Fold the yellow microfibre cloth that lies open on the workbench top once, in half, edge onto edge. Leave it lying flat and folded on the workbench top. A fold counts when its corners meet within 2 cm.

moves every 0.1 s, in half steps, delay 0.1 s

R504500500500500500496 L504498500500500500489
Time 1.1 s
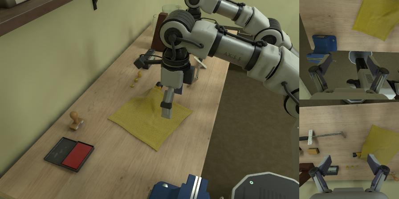C540 R544618465500600500462500407096e616595452 L518606366500600500538500593096e589577342

R502504502498504502500 L500514504500496500500
R496508502496512504493 L495536509500490500472
R490512505495522507500 L485566515500484500500
R482518506493530507493 L480588520500478500469
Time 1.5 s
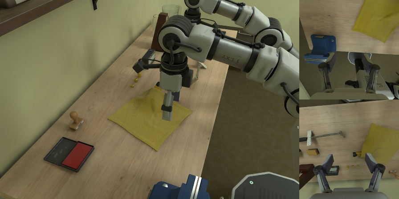C540 R543619465498600499458498409086e616595452 L517610367500600500534500594067e589577342

R478524506489536507500 L476606524500474500500
R477526506489538507493 L474612525500472502482
R477526506489538507500 L474610525500472502500
R478526506489538507493 L476608524500472502500
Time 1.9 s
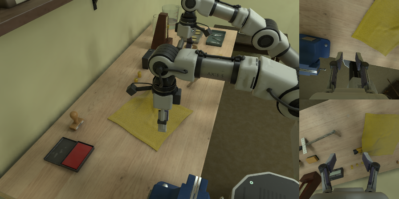C540 R539623466494600493440491420074e615596454 L513628371501600500520500598037e587579344

R478528504487538507500 L476608524500472502500
R478528506487538507492 L476608524500472502500
R480528506486538505500 L478596520500474500500
R480530506486538505495 L481578516500480500500
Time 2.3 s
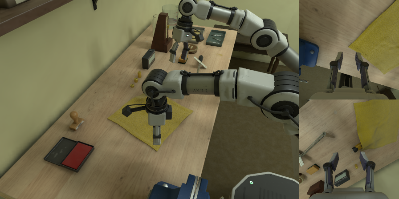C540 R534628467488598488423483439060e615597456 L507650376500600500501500600037e581585348

R478532504486536503500 L489546509500488502500
R480532504486536503500 L498520504
R480532506486536501500
R480532506484538502500
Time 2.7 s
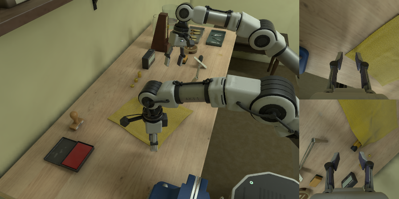C540 R528635468481597482409476465055e614598458 L504661378500600499491501600037e577589350

R478534506484538502500
R480532504484536502500
R482532504486536499500
R482532504486536497500
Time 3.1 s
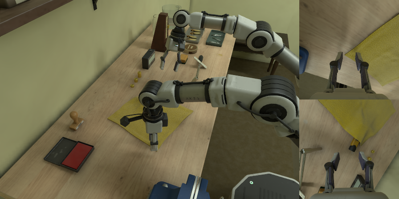C540 R524641469477595477404474488055e613601460 L504661378500600499491500600037e577589350

R480532504486536497500
R480532504484536498500
R480532504483536496500
R482532504485536495500
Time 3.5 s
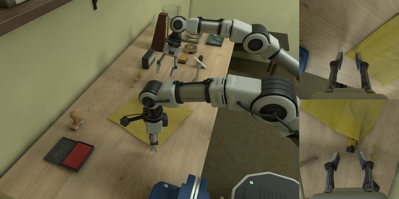C540 R519649470473592474404477518055e611604462 L504661378500600500491500600037e577589350

R484528506487532495500
R488522503489526495500
R494514503494516497500
hold
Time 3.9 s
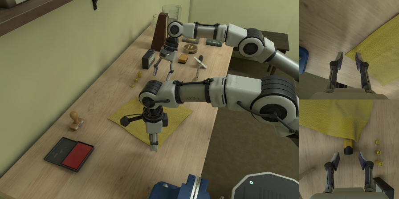C540 R516654471471591472409483538055e608610464 L505661378500600500491500600037e577589350

hold
hold
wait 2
R506498497
R508498497 L504496500
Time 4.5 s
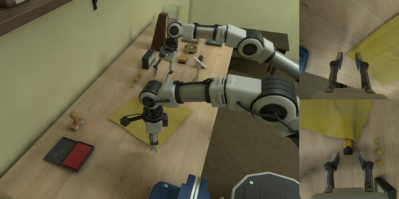C540 R515654471471591472410483540055e607610464 L505661378500600500491500600037e577589350

hold
hold
hold
hold
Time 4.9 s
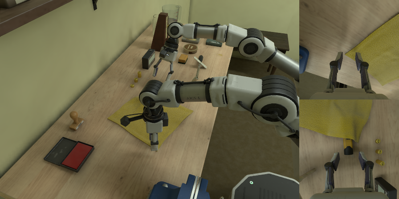C540 R516654471471591472410483540055e608609464 L505661378500600500491500600037e577589350

L504500502
L506504501
L506506503
L506508503
L508508503
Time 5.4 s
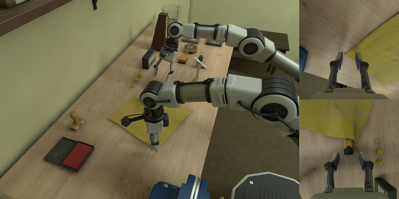C540 R516654471471591472410483540055e608609464 L505662378500600500491500600037e578589350

L508508501
L508506501
L506506501
L506506503
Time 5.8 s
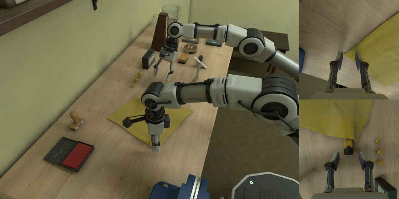C540 R516654471471591472410483540055e608609464 L506664379500600499491501600037e578589351

L506508503
L506508503
L504510502
L504510500
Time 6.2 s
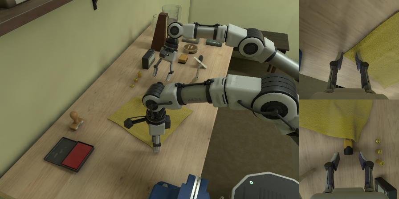C540 R516654471471591472410483540055e608609464 L507665380500600499491501600037e578589352

L504512498
L504510498
L502498500
hold
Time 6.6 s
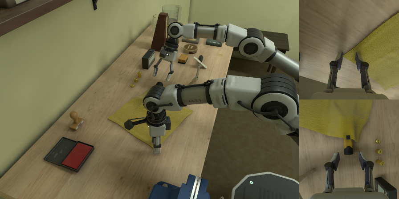C540 R516654471471591472410483540055e608609464 L507667379499600500491500600037e578589352

hold
hold
hold
hold
L502500504500500500492
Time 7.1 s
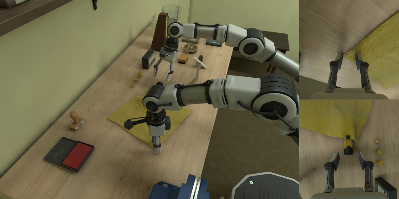C540 R516654471471591472410483540055e608609464 L507666380500600500491500600037e578589352

L503500508500500500490
L501500510500500500490
L501502510500500500490
L501502510500500500490
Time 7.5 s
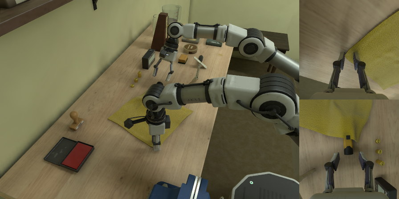C540 R516654471471591472410483540055e608609464 L507666381500600500491500600022e578589352

L503500508500500500491
L503500508500500500493
L503500506500500500495
L501500506
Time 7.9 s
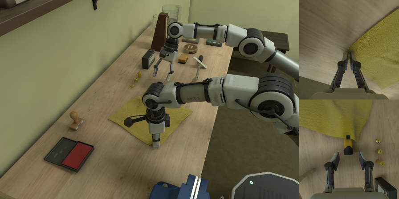C540 R516654471471591472410483540055e608609464 L507667383500600500491500600004e578590354

hold
L502496502
L502494502
L502486500500500500490
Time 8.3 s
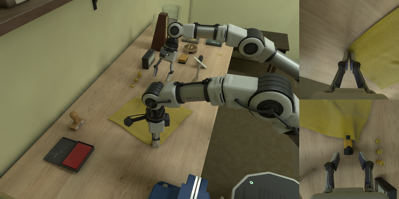C540 R516654471471591472410483540055e608609464 L507666383500600500491500600004e578590354

L502480500
L503472494
L505474491
L503480492
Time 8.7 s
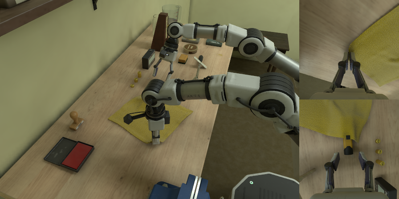C540 R516654471471591472410483540055e608609464 L507663383500600500491500600004e578590354

hold
hold
hold
hold
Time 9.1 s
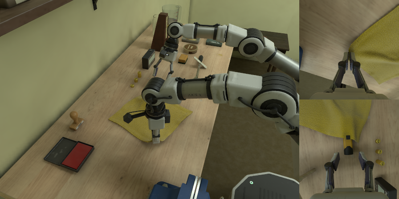C540 R516654471471591472410483540055e608609464 L507661382500600500491500600004e579589353

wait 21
R502510496
R499524492
R497536488
R497538488
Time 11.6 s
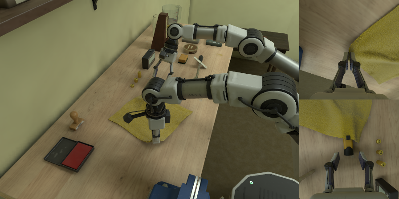C540 R516656471471591472410483540055e608610463 L507661382500600500491500600004e579589353

R497536490
R499530492
R502518496
hold
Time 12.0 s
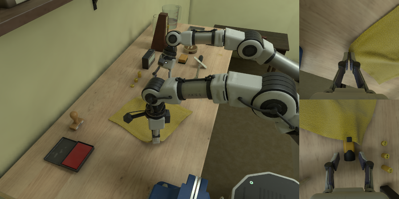C540 R514664469471591472410483540055e607611462 L507661382500600500491500600004e579589353

hold
R504498500500500500467
hold
hold
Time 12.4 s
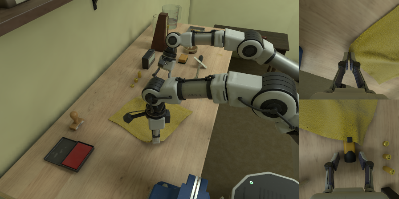C540 R514664468471591472410483540055e607611462 L507661382500600500491500600004e579589353

hold
hold
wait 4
L498496484500502500500
L493494469500506500500
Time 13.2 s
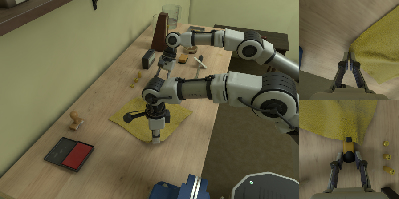C540 R514664468471591472410484540033e607611462 L507661382500600500491500600004e579589353

L488492457500506500500
L486494455500508500500
L485494453498508502500
L485496449498508502500
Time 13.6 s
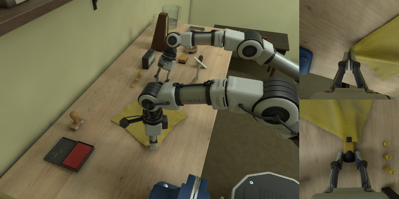C540 R514664468471591472410484540033e607611462 L504660374501600501496500600004e577589348

L482496441498510502500
L479496432498512500500
L476496424498512500500
L474500418498512500500
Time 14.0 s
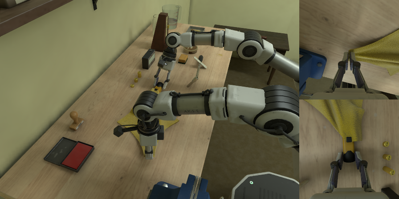C540 R514664468471591471410484539033e607611462 L500660363500600501503499600004e575589340

L472502414498514500500
L474504418498514500500
L477504428498512500500
L483502449498510500500
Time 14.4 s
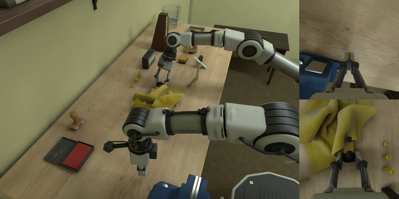C540 R514664468471591472410484540033e607611462 L495661347500600501511499599000e571592329

L493500475
hold
hold
L504498502500500500500
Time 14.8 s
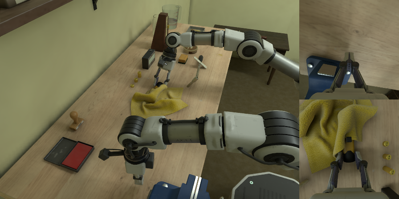C540 R514664468471591472410484540033e607611462 L493661342501600500515499599000e570594325

hold
L502498500500500500510
L503486514500502502509
L505470532500504502520
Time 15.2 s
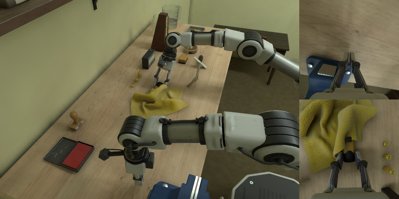C540 R514664468471591472410484540033e607611462 L493661342501600500515499599009e569594325

L508454562503510506500
L509448588507514509525
L506452606511520513500
L503460614515522515509
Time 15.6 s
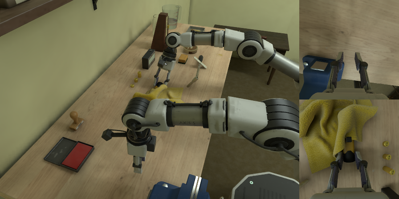C540 R514664468471591472410484540033e607611462 L493654352497600502520498598034e572591332

L502468618517522514500
L502476620517522514505
L502482620515522515500
L502486620515522515504
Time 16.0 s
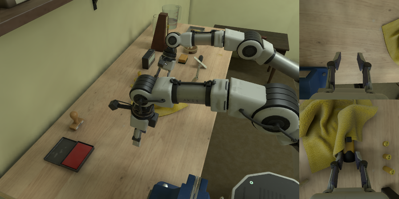C540 R514664468471591472410484540033e607611462 L493647377488598514536491593047e575589343

L502486622515522515500
L502488622514522515500
L504492622512522515500
L504496622512520515500
